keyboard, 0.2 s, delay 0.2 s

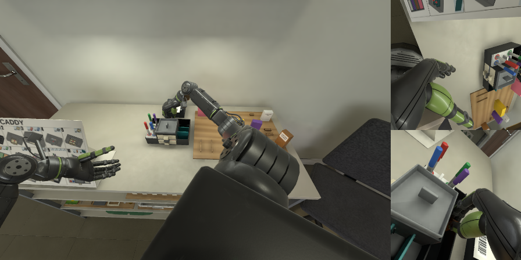R -144 545 591, -6 100 -2, -100 -6 5, 0, tips 15 39 125, 24 54 126, 6 54 125, -10 43 56, -22 42 51. L -299 439 274, 83 20 52, 28 -96 -8, 96, tips 15 12 123, 21 -106 124, 4 -106 125, -13 -107 122, -28 -104 102. Base. Head -58 47. Camera 621, 0 73 68, 100 0 0

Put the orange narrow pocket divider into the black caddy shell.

R> z10 thumb 0 -1 0 index 0 2 0 middle -1 1 0
